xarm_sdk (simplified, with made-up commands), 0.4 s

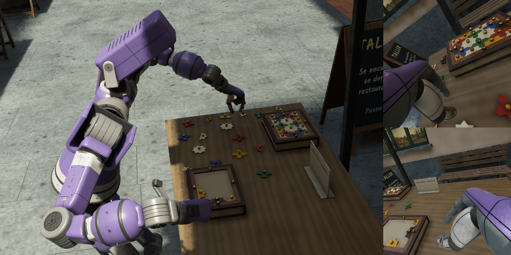R 335 -346 212, -5 71 -70, 100 6 0, 15, tips 15 26 124, 15 68 125, 6 44 74, -10 40 66. L 476 457 93, 0 -1 -100, -92 -39 0, 12, tips 15 -28 124, 15 -66 126, 7 -44 75, -10 -40 66. Base. Camera 438 -1413 1135, -8 85 -51, 100 4 -9
right.set_servo_cartesian([335.4, -346.3, 212.2, 179.9, -45.2, 93.7])
right.set_gripper_position(131)
right.move_thumb(15.1, 25.9, 124.4)
right.move_index(15.5, 67.7, 125.4)
right.move_middle(6.5, 43.7, 74.1)
right.move_ring(-10.0, 40.2, 65.7)
left.set_servo_cartesian([475.7, 457.2, 93.0, 179.8, -0.3, -67.1])
left.set_gripper_position(110)
left.move_thumb(14.6, -27.7, 124.1)
left.move_index(15.2, -66.4, 125.6)
left.move_middle(6.6, -43.8, 74.8)
left.move_ring(-9.8, -40.1, 65.7)
base.move(0.0, 0.0, 0.0)

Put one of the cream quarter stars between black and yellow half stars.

right.set_servo_cartesian([335.3, -346.4, 212.2, 180.0, -45.2, 93.7])
right.set_gripper_position(127)
right.move_thumb(14.8, 25.8, 124.4)
right.move_index(15.3, 68.1, 125.3)
right.move_middle(6.4, 43.8, 74.3)
right.move_ring(-9.9, 40.3, 65.4)
left.set_servo_cartesian([499.0, 538.6, 73.4, 179.9, -0.1, -62.8])
left.set_gripper_position(105)
left.move_thumb(14.8, -27.7, 124.1)
left.move_index(15.1, -66.3, 124.8)
left.move_middle(6.5, -43.8, 74.8)
left.move_ring(-9.8, -40.0, 65.7)
base.move(-0.1, 0.0, 0.0)
